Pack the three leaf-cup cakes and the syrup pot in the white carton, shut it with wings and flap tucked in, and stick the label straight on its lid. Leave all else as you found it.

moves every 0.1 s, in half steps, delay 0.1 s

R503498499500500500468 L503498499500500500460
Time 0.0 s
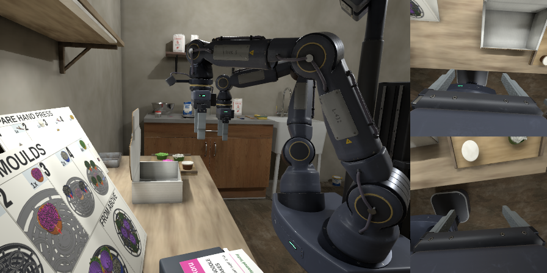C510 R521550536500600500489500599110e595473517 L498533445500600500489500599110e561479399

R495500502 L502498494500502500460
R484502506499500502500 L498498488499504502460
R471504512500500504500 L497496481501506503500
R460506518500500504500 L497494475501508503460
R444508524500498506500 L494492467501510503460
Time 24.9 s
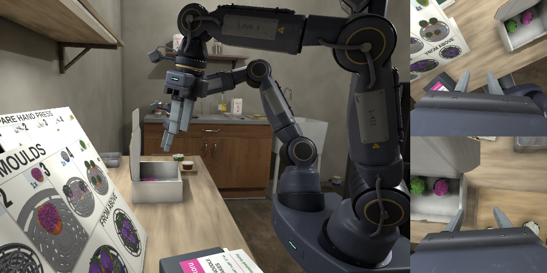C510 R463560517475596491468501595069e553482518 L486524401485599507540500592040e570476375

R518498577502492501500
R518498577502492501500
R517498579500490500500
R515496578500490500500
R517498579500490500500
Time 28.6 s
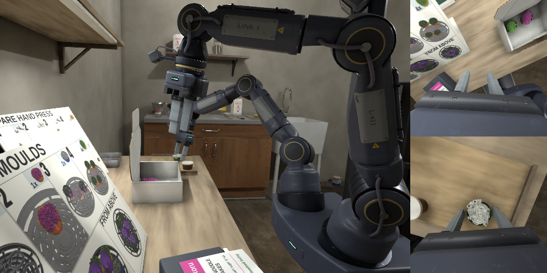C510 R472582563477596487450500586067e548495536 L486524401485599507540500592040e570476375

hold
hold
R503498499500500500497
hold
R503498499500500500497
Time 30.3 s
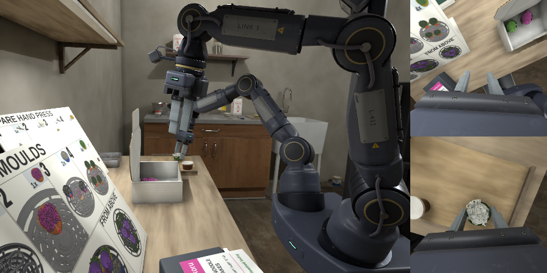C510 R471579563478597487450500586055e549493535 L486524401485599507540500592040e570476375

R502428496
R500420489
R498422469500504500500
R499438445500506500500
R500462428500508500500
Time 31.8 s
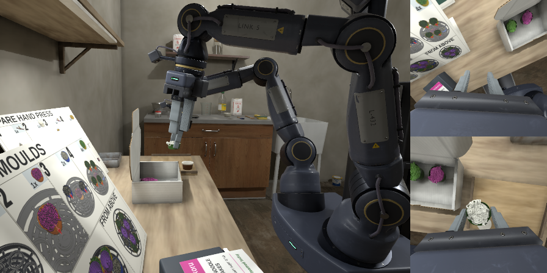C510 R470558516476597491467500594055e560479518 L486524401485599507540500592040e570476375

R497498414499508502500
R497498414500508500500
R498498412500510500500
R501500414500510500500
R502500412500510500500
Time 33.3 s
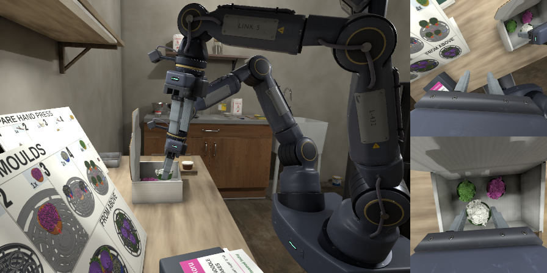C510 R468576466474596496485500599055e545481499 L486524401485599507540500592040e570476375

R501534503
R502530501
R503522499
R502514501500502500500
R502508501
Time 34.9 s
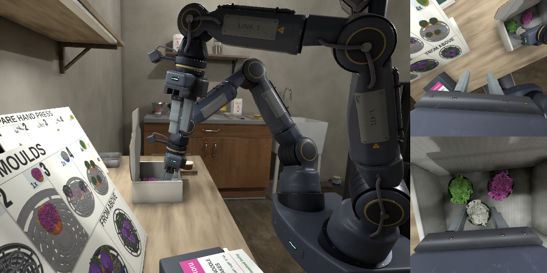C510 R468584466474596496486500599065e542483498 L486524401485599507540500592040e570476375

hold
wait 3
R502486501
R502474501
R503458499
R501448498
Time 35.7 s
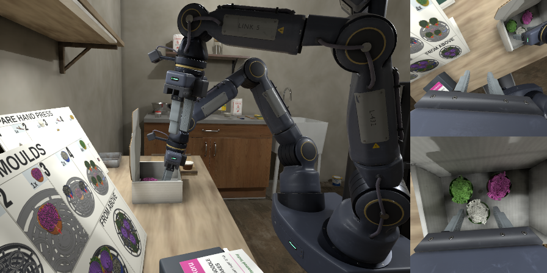C510 R468579467474596496486500599067e544482499 L486524401485599507540500592040e570476375

R501432498
R503426503
R508426518
R511436537
R515458558
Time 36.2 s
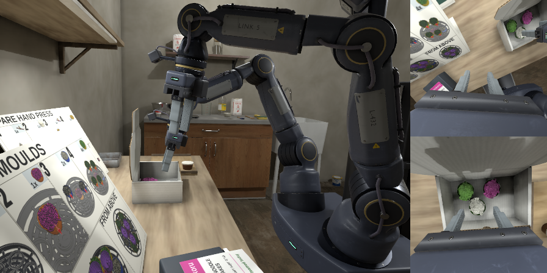C510 R469562470474596496486500599067e552478503 L486524401485599507540500592040e570476375

R519478575
R521494580
R522500576
R523500581
R524500584
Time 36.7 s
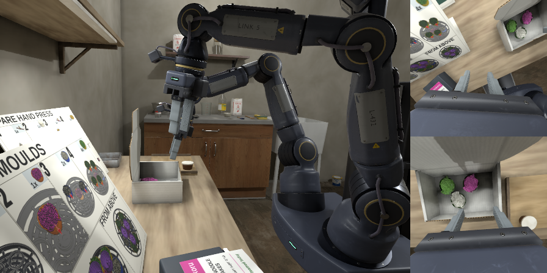C510 R474560490474596496485500599067e561476512 L486524401485599507540500592040e570476375

R524500582
R523500581
R523500581
R523500579
R522500576
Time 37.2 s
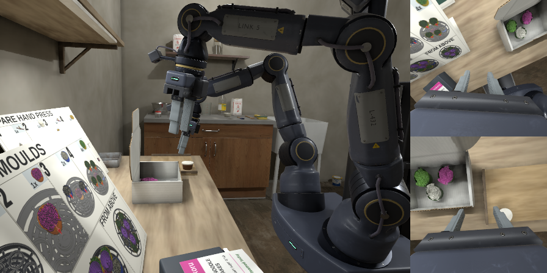C510 R479560511474596496485500599067e568476517 L486524401485599507540500592040e570476375

R522504578
R520520571
R518536562
R512552540
R505558519
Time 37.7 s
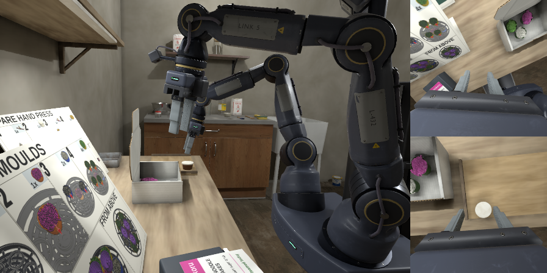C510 R483567528474596496485500599067e569477520 L486524401485599507540500592040e570476375

R503556508
R503548503
R504540502
R503534499
R503526499
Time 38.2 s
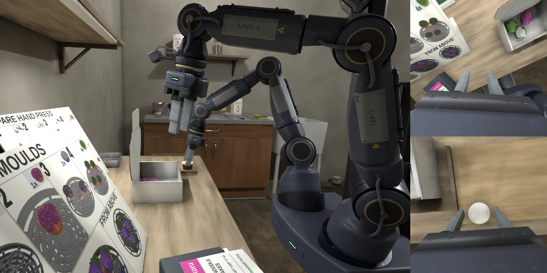C510 R484580529474596496486500599067e563479521 L486524401485599507540500592040e570476375

R501516498
R503506499
R503500499
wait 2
R501498498500500500497
R501498498500500500496
R503498499500500500508
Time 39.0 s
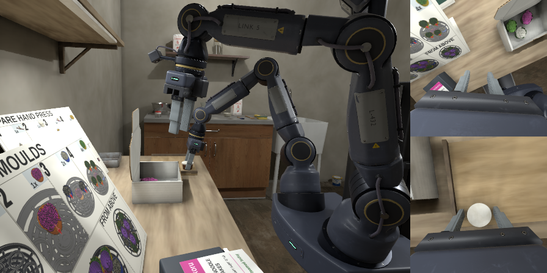C510 R483582529474596496486500599067e562479521 L486524401485599507540500592040e570476375

hold
R503498499500500500497
hold
hold
hold
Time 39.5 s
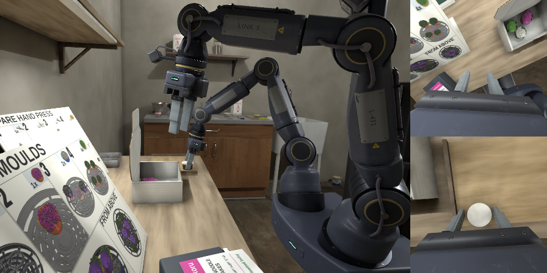C510 R484582529474596496486500599065e562479521 L486524401485599507540500592040e570476375

hold
R502498501500500500497
hold
R501498498500500500497
R501498498
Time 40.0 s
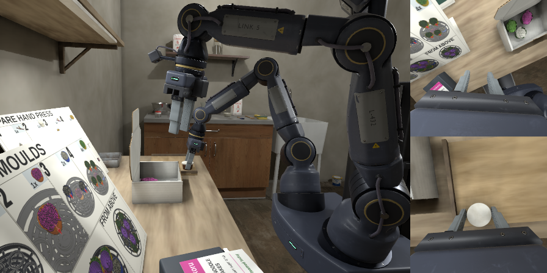C510 R484582529474597496486500599055e562479521 L486524401485599507540500592040e570476375

R501498498500500500497
hold
R503500499500500500497
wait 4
R503488499
R503476499
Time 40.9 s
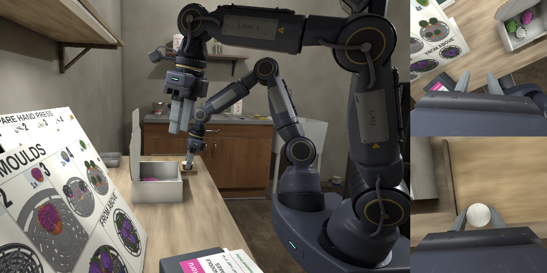C510 R484582529475597496486500599051e562479521 L486524401485599507540500592040e570476375

R500462500
R498452499
R498436499
R499426497
R496426488
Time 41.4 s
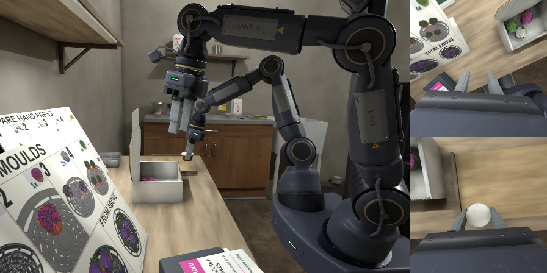C510 R483568529474597496486500599051e568477520 L486524401485599507540500592040e570476375

R491432475
R484450456
R479470441
R475488431
R474494428
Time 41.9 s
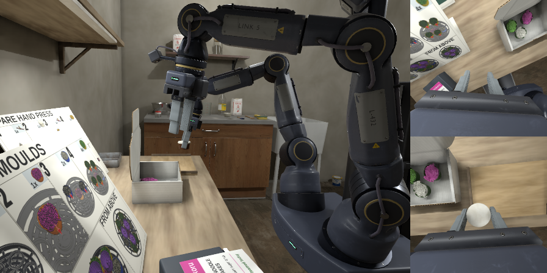C510 R479557517474597496486500599051e568476518 L486524401485599507540500592040e570476375

R472498428
R472498428
R474498428
R475498429
R475500429
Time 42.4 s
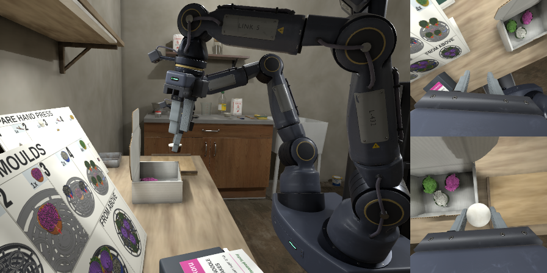C510 R471557499474597496486500599051e560477513 L486524401485599507540500592040e570476375

R476506434
R476524442
R480544455
R489556474
R498558488499500502500
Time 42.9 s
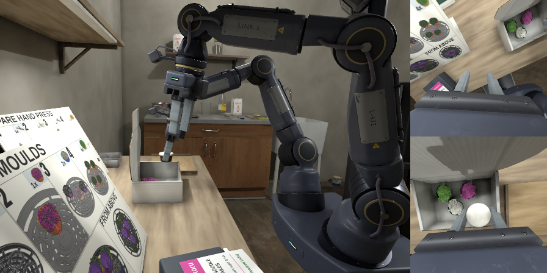C510 R466565485475597496486500599051e551480508 L486524401485599507540500592040e570476375

R503556499
R502550501
R502544501
R504538502
R504532502
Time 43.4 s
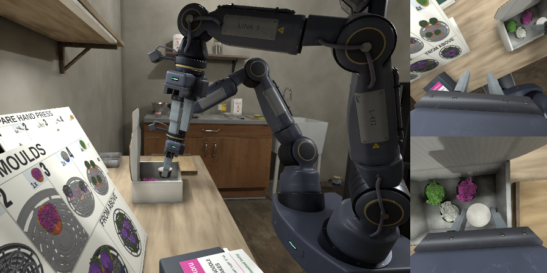C510 R466578485474596496486500599051e546482507 L486524401485599507540500592040e570476375

R504526500
R503518499
R503512499
R500506500
hold
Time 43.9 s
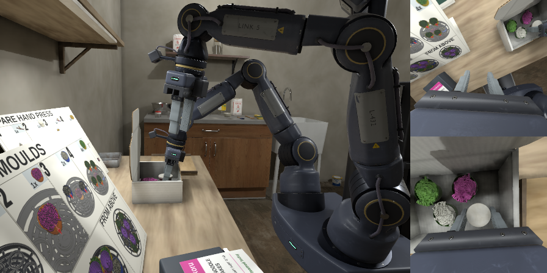C510 R466583485474596496486500599051e544483506 L486524401485599507540500592040e570476375

hold
hold
R502498501500500500510
hold
hold
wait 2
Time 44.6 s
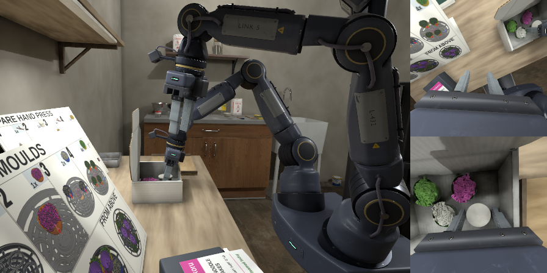C510 R466583485474596496486500599061e544483506 L486524401485599507540500592040e570476375

hold
R501494498 L502496501
R501484498e498488506 L502484501e500486500
R503470499e496472505 L503468499e500468500
R502456501e499458502 L503454499e500456500
R503446499e503454499 L503446499e497456501
R501442498e504454500 L502444501e497456501
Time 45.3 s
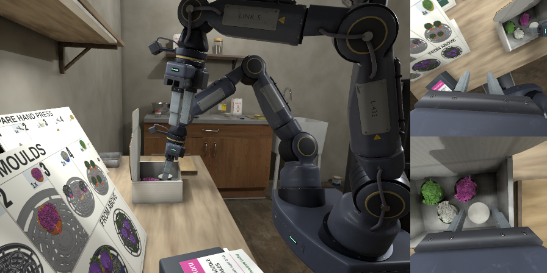C510 R466576485474596496486500599061e544476507 L486517401485599507540500592040e570468375

R503448499e500454500 L502448501e497456501
R503456499e498458499 L502456501e499456502
R502456501e498458499 L503456499e500456500
R502456501e498458499 L503456499e500458500
R502456501e498458499 L503456499e498456499
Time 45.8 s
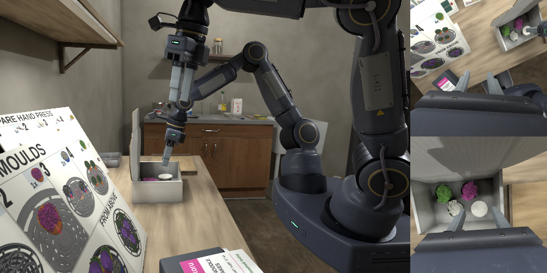C510 R466564485474596496486500599061e545464507 L486504401485599507540500592040e570457375

R503458499e496458500 L502460501e498458499
R503466499e492460499 L502466501e501456498
R503480499 L503480499
hold
hold
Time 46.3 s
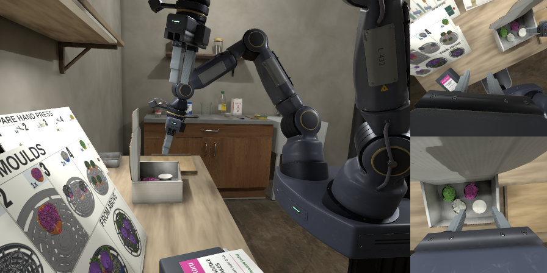C510 R466556485474597496486500599061e544456507 L486496401485599507540500592040e570449375

L502496501
hold
R502496501500500500497 L502498501500502500490
R501496503502496501496 L500502500501502503500
R500492504501492503508 L497506503503504503500
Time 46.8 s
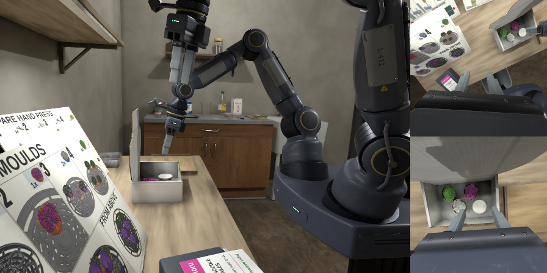C510 R466556485474597496485500599061e544456507 L486496401485599507541500591040e570449375

R500488506501486503500 L492512508503508503500
R495484511501482503497 L486518512506512502500
R493482517503476503500 L481524514507516505500
R493480517503470503500 L478528517507520505500
R494476519503466503500 L476532520508522508500
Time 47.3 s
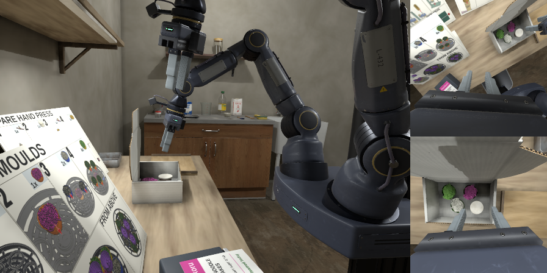C510 R464553488473596493469498595059e546456511 L482501404482598513550498587030e567450374

R493474521502466505500 L474532522508522508500
R493474521504466506497 L475532518508522506500
R493474521505466504500 L475532518510522506500
R492474520503466503497 L476532516510522506500
R494474519503464503500 L477532519508522508500
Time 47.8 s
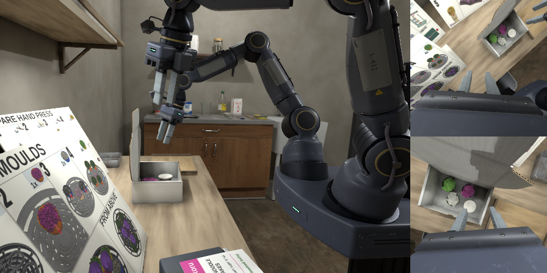C510 R462546493472595488442493581048e548457517 L475510409481595524566495575030e561453373

R494476519502466505497 L474530520508520508500
R494476519504466506500 L474532520510522508500
R492476518504466506497 L473532517510522506500
R489476517505464504500 L475530518508522506500
R487478516503466503497 L475528518508522508500
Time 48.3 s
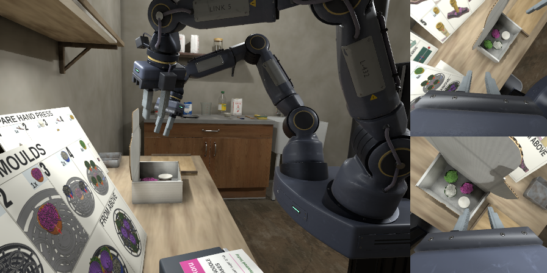C510 R460540498473594482420488559042e549459522 L468519414481592535580494560030e553458372

R484480517503466503500 L475530518508522508500
R484480517502466505497 L475530518508520506500
R480482516504466506500 L475530518510520506500
R477486514504466506497 L475530518510522506500
R471488512505464504500 L473532517510522508500
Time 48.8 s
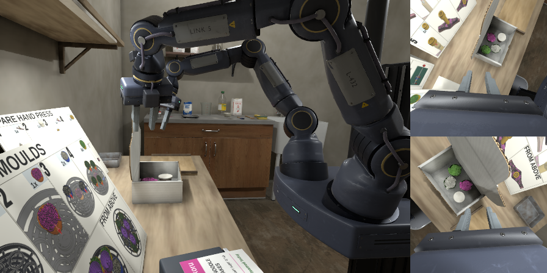C510 R454535503476594476406483528033e545463525 L460528419484587546591495541030e544466370

R468494510503466503497 L474534520508522508500
R464496509502466505500 L478534521508522508500
R464498509502468505500 L482530518508520506500
R465498507503470503500 L483526515508518506500
R467500506503476503500 L486520512507516505500
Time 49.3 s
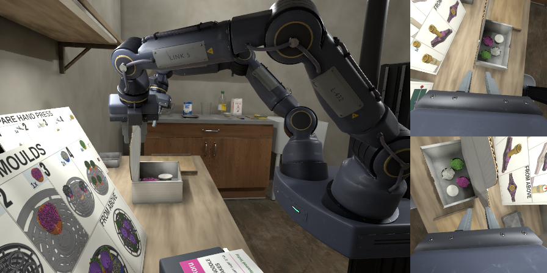C510 R445535506480594472402480501030e534472526 L454535424489583554597497524030e535475370

R472500504503480503500 L489518511505512504500
R480500502503484503500 L491512507503510503500
R487500501501488503500 L494510504503508503500
L497504501
hold
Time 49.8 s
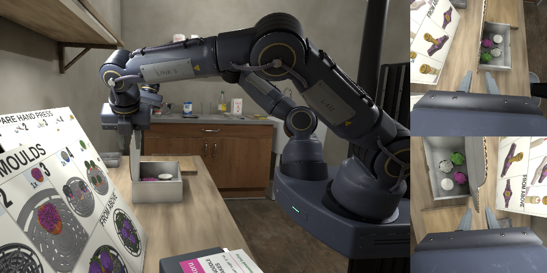C510 R439535507483594470404478486030e528478525 L451540426492581558599500514030e531480370

R503496499
hold
hold
hold
R501502498501500498497 L503504503500500500490
R502508496502500494496 L501510509
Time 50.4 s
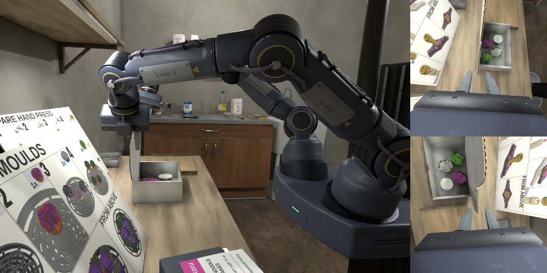C510 R439535507483594471404478486030e528478524 L451540426491581558599500515030e531481371

R502518494503500488508 L499516513
R503524493502498486500 L498520514
R503524493502498486497 L499524517
R503524493502500486500 L499524517
R504524491502500484500 L499522517
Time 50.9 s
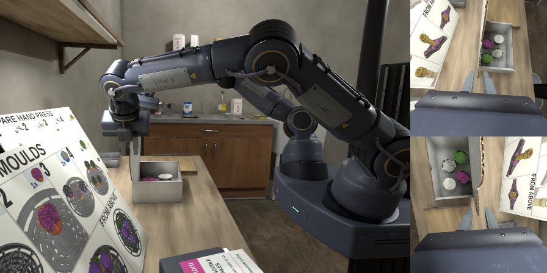C510 R439541505493596472402488485028e521485520 L450545430492581558599500514020e529483373

R506522492502500484500 L498520516
R505518493503500488500 L499516513
R504512495501500492497 L501510509
hold
R503500499501500498500 L502502501
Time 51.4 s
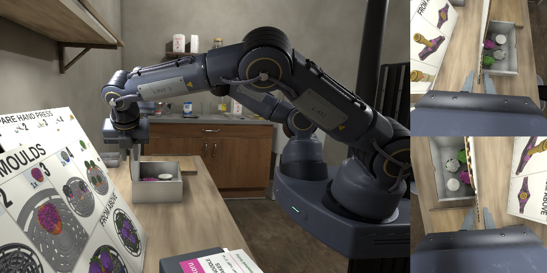C510 R439546504504596474401500485020e516491516 L450549434492581558599500515020e527485374

R503498499
hold
hold
hold
R505498498
hold
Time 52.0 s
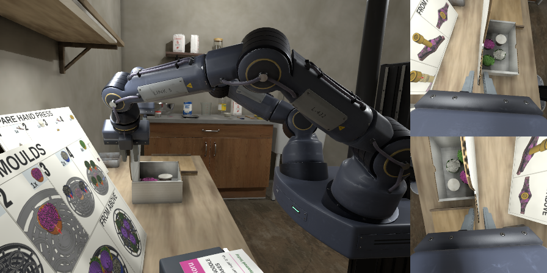C510 R439546504504596474401500485020e516491516 L449550434492581558599500515020e527485374

hold
hold
R503498499500500500497 L503498499500500500497
hold
hold
R504498500500500500497
